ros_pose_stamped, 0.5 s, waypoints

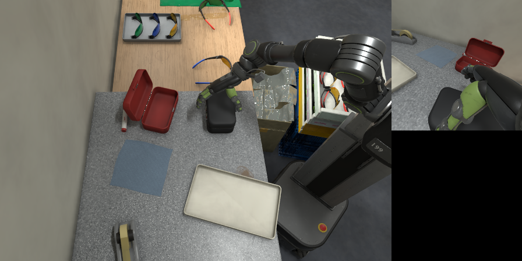R 322 -478 101, 34 35 -87, 63 -78 -7, 83, tips 16 -17 107, 25 115 100, 7 118 105, -12 117 101, -33 110 81. Camera 801 -200 916, -39 -30 -87, -67 74 5
pose: {position: {x: 0.3222, y: -0.4779, z: 0.1008}, orientation: {x: -0.914, y: -0.315, z: -0.227, w: 0.115}}
gripper: {position: 0.0835}
thumb: {thumb_x: 0.0159, thumb_y: -0.0173, thumb_z: 0.1074}
index: {index_x: 0.0251, index_y: 0.1152, index_z: 0.0999}
middle: {middle_x: 0.0067, middle_y: 0.1176, middle_z: 0.1049}
ring: {ring_x: -0.0116, ring_y: 0.1167, ring_z: 0.1006}
little: {little_x: -0.0329, little_y: 0.1103, little_z: 0.0807}

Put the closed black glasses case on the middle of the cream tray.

pose: {position: {x: 0.2922, y: -0.4844, z: 0.1210}, orientation: {x: -0.890, y: -0.375, z: -0.245, w: 0.085}}
thumb: {thumb_x: 0.0160, thumb_y: -0.0170, thumb_z: 0.1072}
index: {index_x: 0.0251, index_y: 0.1149, index_z: 0.1004}
middle: {middle_x: 0.0066, middle_y: 0.1176, middle_z: 0.1042}
ring: {ring_x: -0.0115, ring_y: 0.1164, ring_z: 0.1002}
little: {little_x: -0.0329, little_y: 0.1104, little_z: 0.0807}
